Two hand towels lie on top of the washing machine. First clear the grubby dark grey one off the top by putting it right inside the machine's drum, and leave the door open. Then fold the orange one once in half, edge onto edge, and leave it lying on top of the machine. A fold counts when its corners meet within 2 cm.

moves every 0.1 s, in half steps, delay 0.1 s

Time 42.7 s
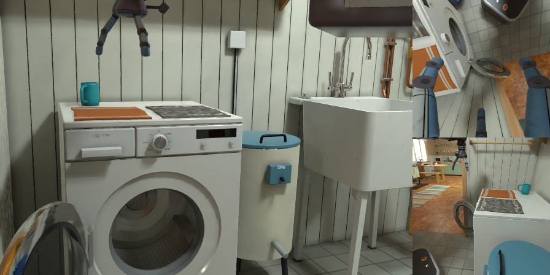C511 R445500536500600500459500409142t500418647i571541647m429541647e468438527

hold
R500500514500502500500t500506500i495497500m505497500
R498500537500506500500t500512500i490494500m510494500
R501500569500510500500t500511500i490494500m510494500
R502500601500516500500t500509499i491495499m509495499
R507500623500520500500t500506500i491495500m509495500
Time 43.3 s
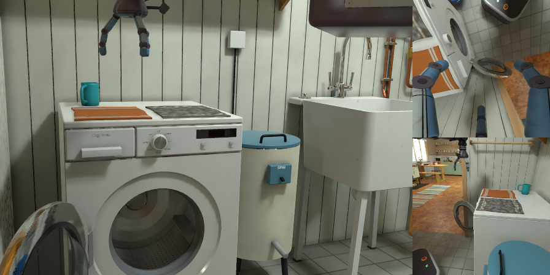C511 R445500540500600500457500410126t500429647i562535647m438535647e468438530

R511500635500522500500t500505500i490495500m510495500
R516500638500522500500t500506500i490494500m510494500
R520500639500522500500t500507500i490494500m510494500
R526500638502522501500t500508500i490494500m510494500
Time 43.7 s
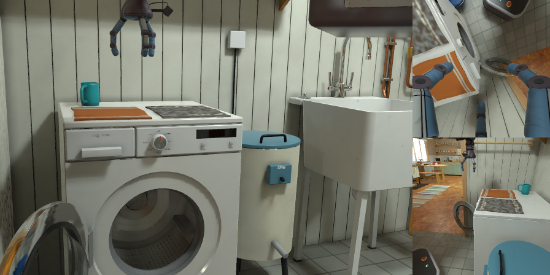C511 R446500560500600500447500415104t500436647i550529647m450529647e468438548

R532500636502520501500t500508500i490494500m510494500
R537500635503520499500t500508500i490494500m510494500
R541500633501520498500t500508500i491495500m509495500
R545500631501520498500t500508500i496497500m504497500
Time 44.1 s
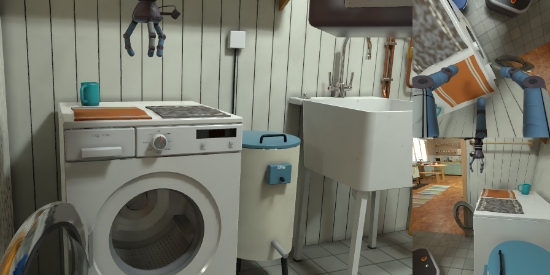C511 R451500584500600500437500422076t500448647i537521647m463521647e472438571

R549500631500520500500t500511500i497498500m503498500
R553500629500520500500t500501500
R559500628500520500500t500507499i489494497m511494497
R562500625501520498500t500503500i499500500m501500500
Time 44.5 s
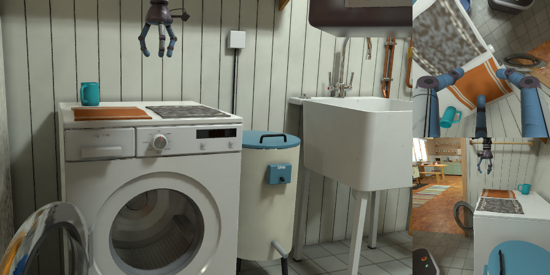C511 R459500604500600499429499430065t500456647i533519647m467519647e478438589

R566500623503520499500t500505500
R570500621503520499500t500503500
R571500619502520501500
R569500608500518500500
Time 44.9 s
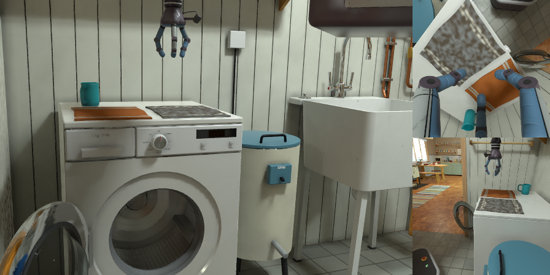C511 R469500623500600500422500438059t500461647i532519647m468519647e486438606

R561500591500514500500
R546500562500510500500
hold
R510500514
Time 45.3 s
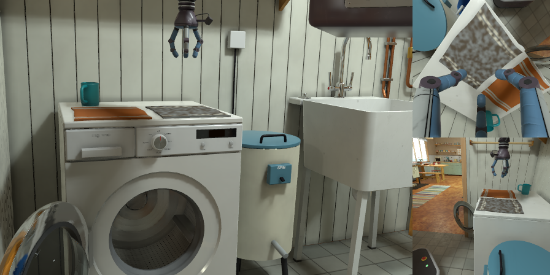C511 R478500636500600500418500443060t500462646i532519647m468519647e492438616

R502500504
hold
hold
hold
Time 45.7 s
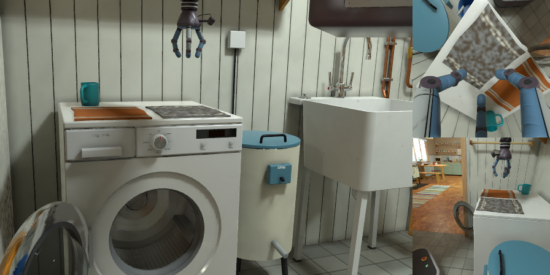C511 R479500638500600500417500444060t500462646i532519647m468519647e493438617

R500508500e498508499
R500518500e498518499
R500534500e498534499
R500550500e498546499
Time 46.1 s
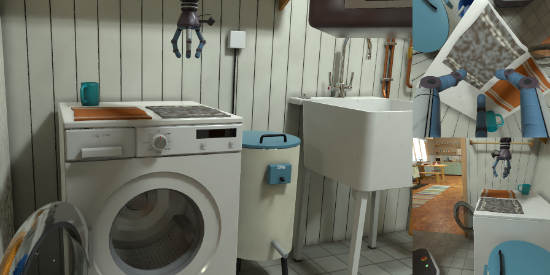C511 R479501638500600500417500444060t500462646i532519647m468519647e493440617

R500564500e498556499
R500574500e498562499
R500576500e498562499
R500574500e498562499
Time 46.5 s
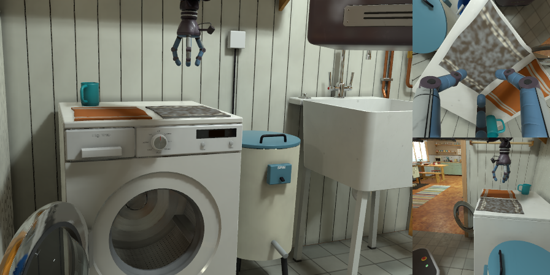C511 R479510638500600500417500444060t500462646i532519647m468519647e493449617

R500576500e498562499
R500576500e498562499
R500576500e498562499
R500574500e498562499
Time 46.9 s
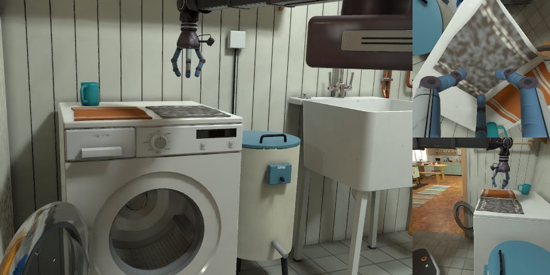C511 R479520638500600500417500444060t500462646i532519647m468519647e493459617

R500574500e498562499
R500576500e498562499
R500576500e498562499
R500576500e498562499
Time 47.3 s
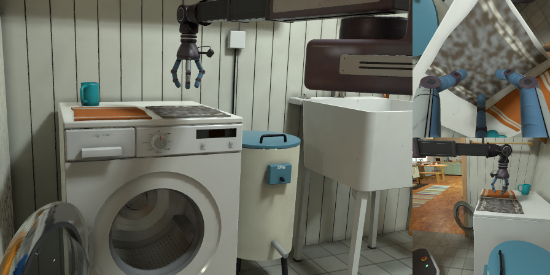C511 R479530638500600500417500444060t500462646i532519647m468519647e493469617

R500572500e498562499
R500564500e498562499
R500552500e498552499
hold
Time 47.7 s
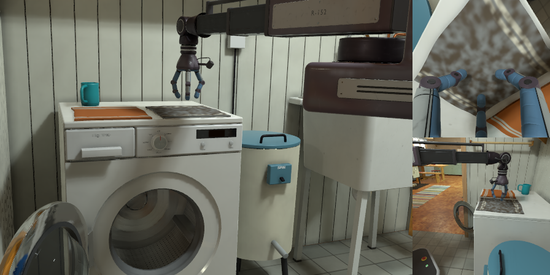C511 R479538638500600500417500444060t500462646i532519647m468519647e493477617

R500514500
hold
hold
hold
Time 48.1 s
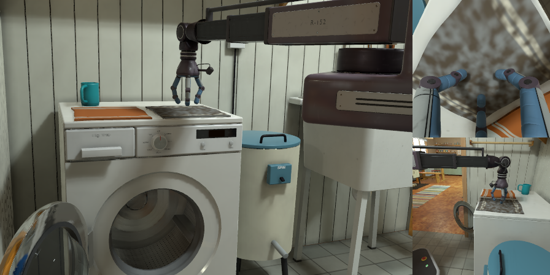C511 R479542638500600500417500444060t500462646i532519647m468519647e493481617

hold
R500502500
R500504500
R500506500
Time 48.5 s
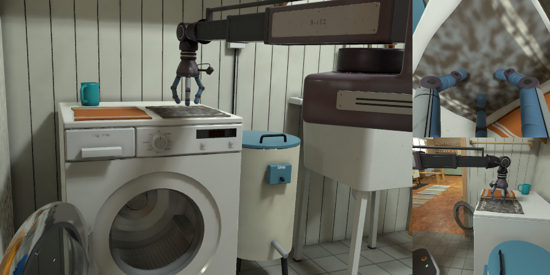C511 R479542638500600500417500444060t500462646i532519647m468519647e493481617

R500506500
R500506500
R500508500
R500508500
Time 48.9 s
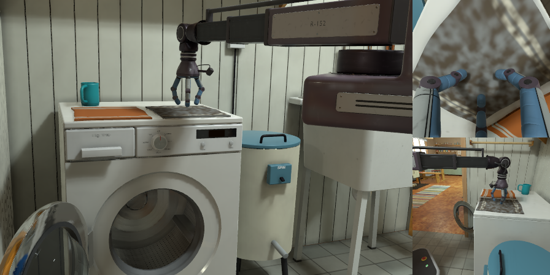C511 R479543638500600500417500444060t500462646i532519647m468519647e493482617

R500510500
R500510500
R500512500
R500512500
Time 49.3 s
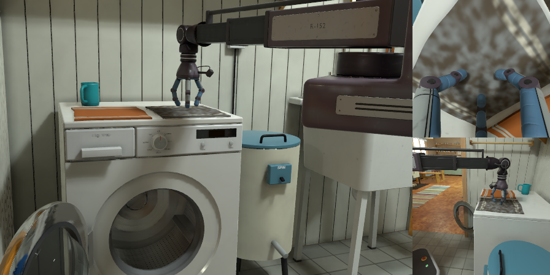C511 R479545638500600500417500444060t500462646i532519647m468519647e493483617

R500514500
R500514500
R500514500
R500514500
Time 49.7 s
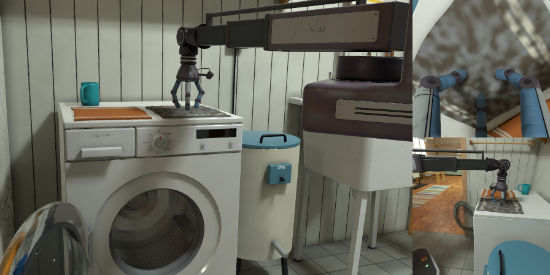C511 R479547638500600500417500444060t500462646i532519647m468519647e493486617

R500514500
R500514500
R500514500
R500500500e500498500
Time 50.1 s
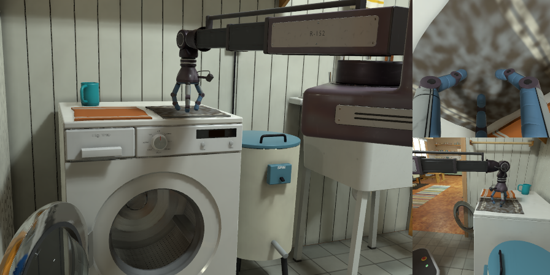C511 R479549638500600500417500444060t500462646i532519646m467519647e493487617

R499498502
Rt500500501i502500501
hold
Ri501500501
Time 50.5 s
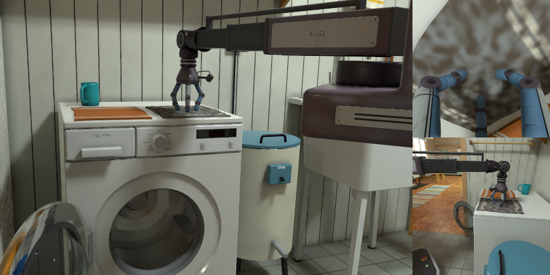C511 R479549638500600500417500444059t500462646i532519646m467519646e493487617

Rt500502500i499499501m502499500
Rt500505500i497498500m504498500
Ri496497500
Rt500505500m504498500
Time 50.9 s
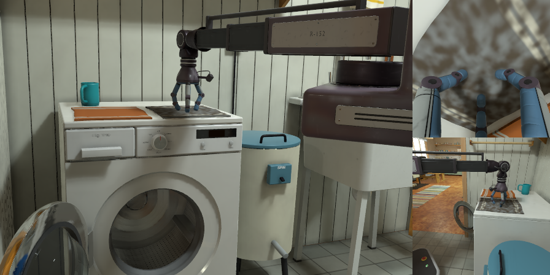C511 R479549638500600500417500444056t500465647i531518646m469518647e493487617

Rt500505500i496498500m504498500
Rt500505500i496498500m504498500
Rt500505500i496498500m504498500
Rt500505500m504497500
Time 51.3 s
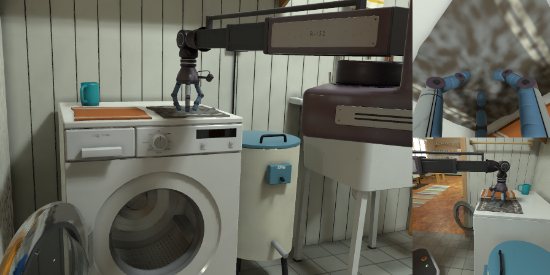C511 R479549638500600500417500444046t500470647i528516646m472516646e493487617

Rt500505500i497498500m504497500
Rt500505500i497498500m504497500
Rt500505500i497498500m504498500
Rt500505500i497498500m504498500
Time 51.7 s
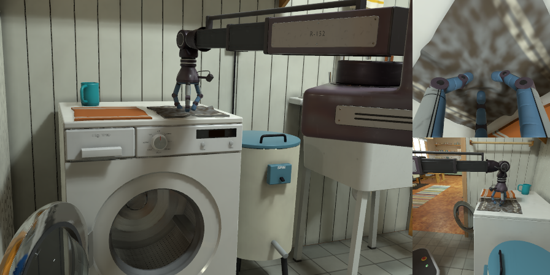C511 R479549638500600500417500444038t500475647i525515646m476514646e493487617

Rt500505500i497498500m504498500
Rt500505500i497498500m504498500
Rt500505500i497498501m504498500
Rt500505500i497498501m504498500
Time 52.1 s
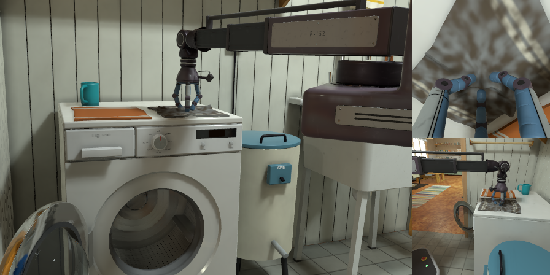C511 R479549638500600500417500444029t500481647i522513646m480512646e493487617

Rt500505500i497498500m504497500
Rt500505500i496497500m504497500
Rt500505500i496497500m504497500
Rt500505500i496498500m505497500
